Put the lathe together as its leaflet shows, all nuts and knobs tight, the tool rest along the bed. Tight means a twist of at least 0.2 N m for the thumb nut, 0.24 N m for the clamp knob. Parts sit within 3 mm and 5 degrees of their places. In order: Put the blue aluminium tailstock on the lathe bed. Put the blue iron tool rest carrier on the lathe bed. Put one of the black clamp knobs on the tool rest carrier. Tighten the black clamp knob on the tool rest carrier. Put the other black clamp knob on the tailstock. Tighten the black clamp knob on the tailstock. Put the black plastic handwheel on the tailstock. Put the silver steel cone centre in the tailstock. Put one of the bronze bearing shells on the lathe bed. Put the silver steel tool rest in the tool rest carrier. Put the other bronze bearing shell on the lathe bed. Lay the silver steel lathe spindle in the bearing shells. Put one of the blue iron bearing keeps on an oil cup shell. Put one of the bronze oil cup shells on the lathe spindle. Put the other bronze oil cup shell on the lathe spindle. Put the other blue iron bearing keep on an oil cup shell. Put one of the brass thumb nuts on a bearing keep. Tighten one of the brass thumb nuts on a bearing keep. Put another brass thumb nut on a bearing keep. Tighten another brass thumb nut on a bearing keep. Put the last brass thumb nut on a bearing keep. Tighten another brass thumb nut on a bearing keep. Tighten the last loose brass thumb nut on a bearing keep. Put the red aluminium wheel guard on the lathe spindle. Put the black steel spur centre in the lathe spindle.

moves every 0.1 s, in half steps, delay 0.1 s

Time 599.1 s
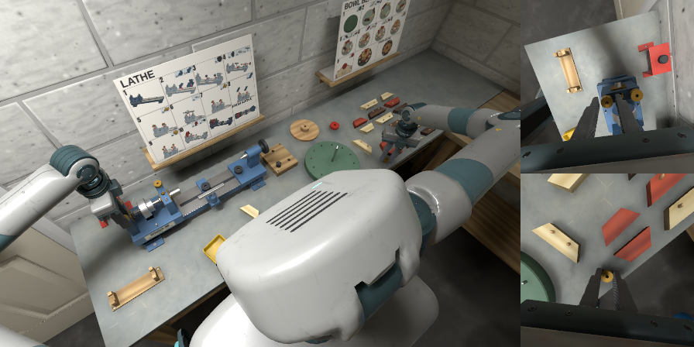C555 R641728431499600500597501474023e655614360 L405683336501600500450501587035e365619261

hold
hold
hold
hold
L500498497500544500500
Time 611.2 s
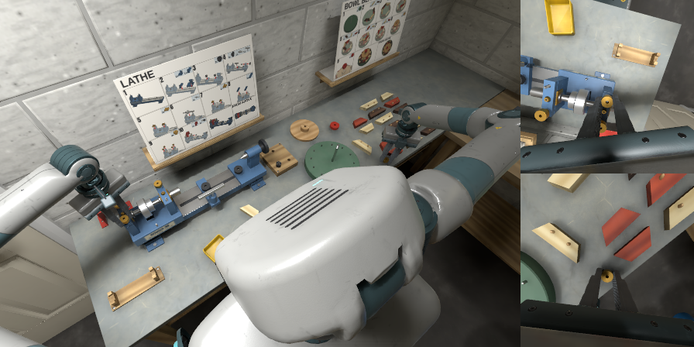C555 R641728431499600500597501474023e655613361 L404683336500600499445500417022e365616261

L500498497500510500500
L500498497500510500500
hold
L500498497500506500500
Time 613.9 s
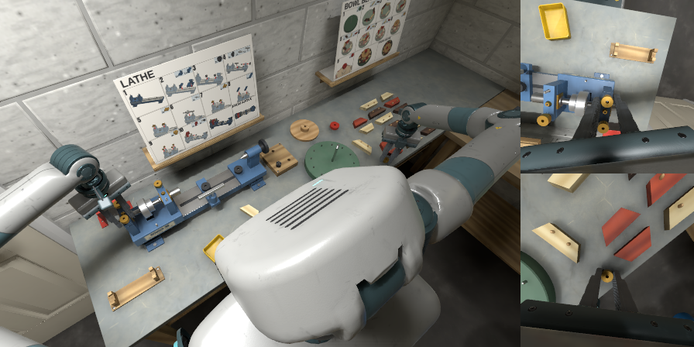C555 R641728431499600500597501474023e655613361 L405683336500600499438499422037e365616261

hold
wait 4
L500502497
L500504497
hold
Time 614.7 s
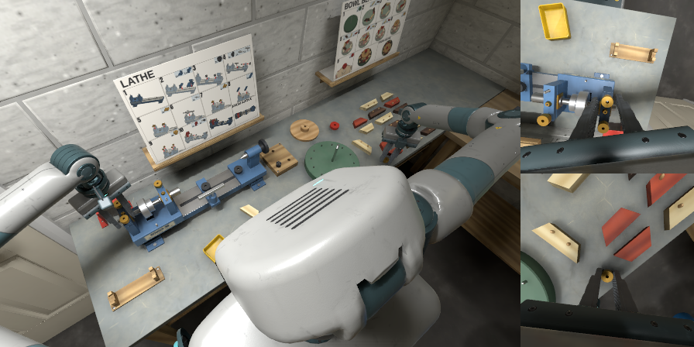C555 R641728431499600500597501474023e655613361 L405683336500600499438499422037e365616261

hold
hold
hold
R500476497e509510487 L498482496502492501500
R498454496 L498464496502484501500
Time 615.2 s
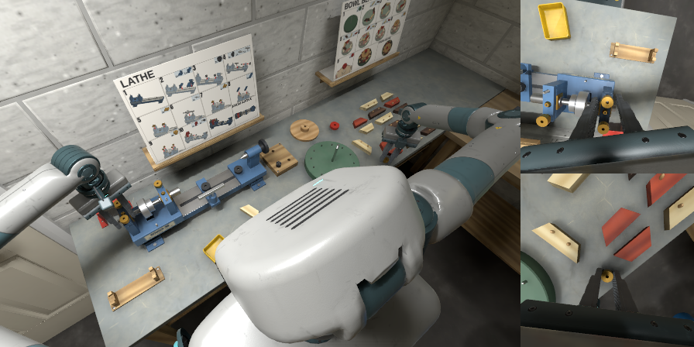C555 R641728431499600500597501474023e655613361 L405684336500600499438499421037e365616261

R492420493 L493448496503474500500
R486396488 L489442498503466500500
R467386480500498500500 L486456498503460500500
R450388473 L487472497500458500500
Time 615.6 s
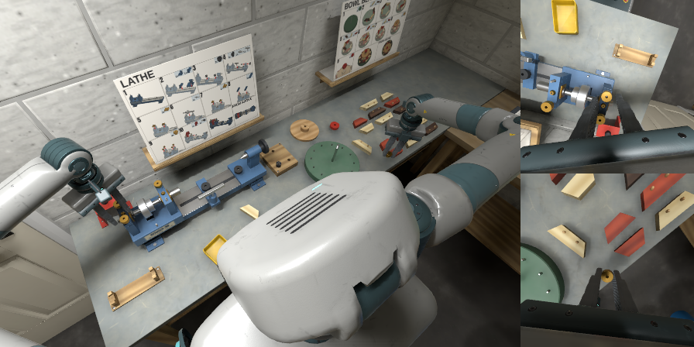C555 R640715430499600500597501474023e658612355 L403676336500600500450500413037e365614260

R438394468498496499500 L487486497500458500500
R431398464498496499500 L487490500500456500500
R423404463 L486494498500456500500
R416410462500496500500e504502493 L486494498500456500504
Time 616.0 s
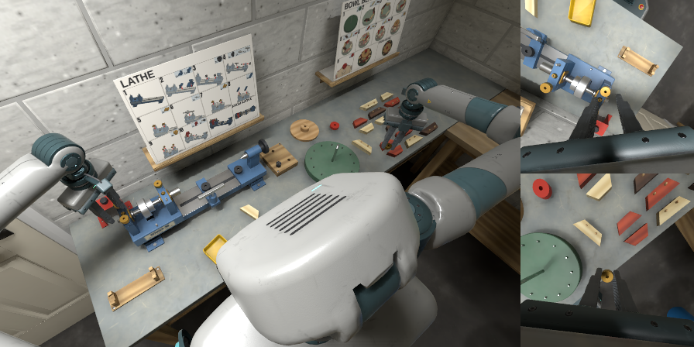C555 R630698425500600501597500476023e662610349 L401673336500600500473500404037e364612260

R405424463499490502500 L484496497500458500500e498494499
R395440465499484502500e489508522 L483496498500458500497
R387458466497482500500 L483496498500458500500
R381470467499480502500 L483498498500456500500
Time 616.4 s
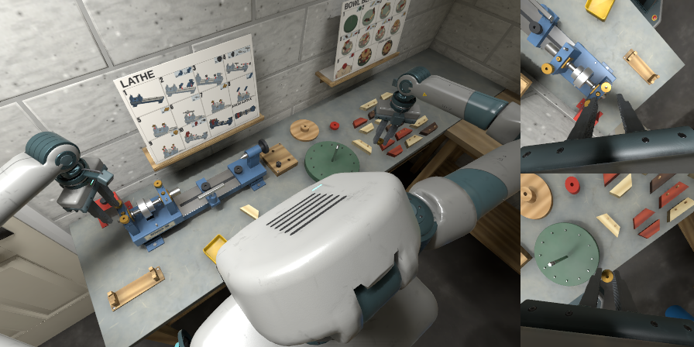C555 R615686420500600501598500482023e662609348 L399673337500600500498500400038e364612259

R378476464499480502500 L483496498500456500500
R377480463499480502500 L481496497500458500500
R378482461500480500500 L483498496500458500500
R379482462500480500500 L484500497500458500500
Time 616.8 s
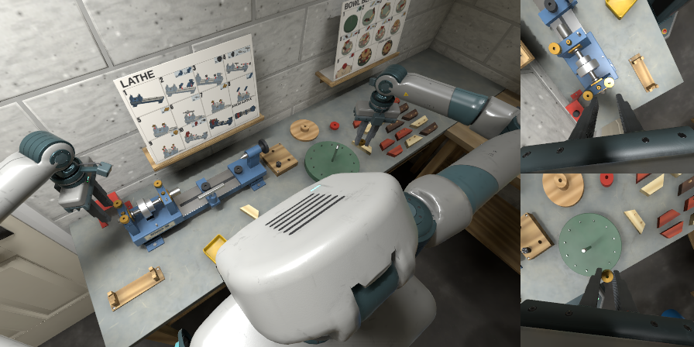C555 R595683414500600500600500493023e658610355 L396672337500600500522500403038e364612258

R379482462500480500500 L484500500500456500500e500494497
R379480462499480502500 L484498500502456501500
R378478464499480502500 L483498501502458501500
R379478462499480502500 L484498500500458500500
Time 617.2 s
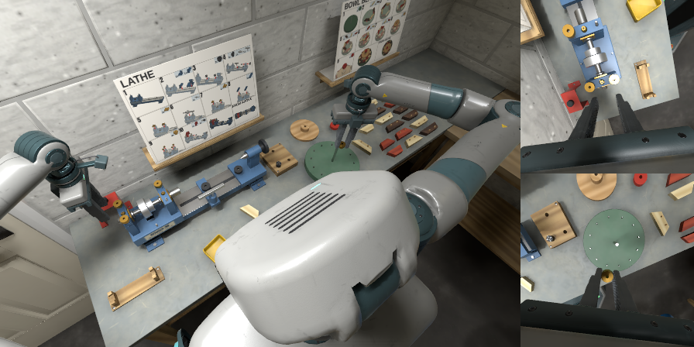C555 R575680409501600500600499504023e651611366 L393672337500600500546500411038e364611257

R378478464500480500500 L486498501500458500500
R378478464500480500500 L485496503500456500505
R377478465500480500500 L486498504500456500500
R383478468499480502500e404496578 L486498504500460500500
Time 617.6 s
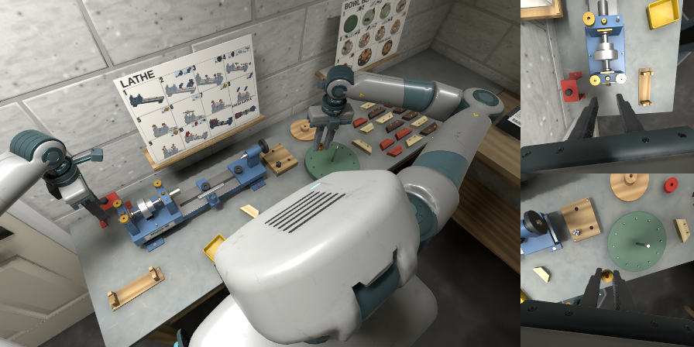C555 R555677403501600500599499515023e639614379 L391672338500600500566500425043e364611257

R416484475 L490500502500472500497
R455490485
hold
hold
